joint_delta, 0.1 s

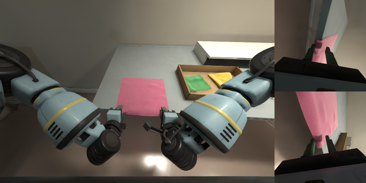R joints 130 18 -133 139 21 -101 48, 447 -126 9, 85 -6 -53, 53 -4 85, 36. L joints 130 16 -130 136 -161 95 43, 457 81 10, 85 -6 -53, 53 -3 85, 36. Torso joints 334. Base. Head 0 49. Camera 216 0 431, 66 0 -75, 0 -100 0

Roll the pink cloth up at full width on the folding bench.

R500499504504504495500498 L502500504507504507501498 B500500500
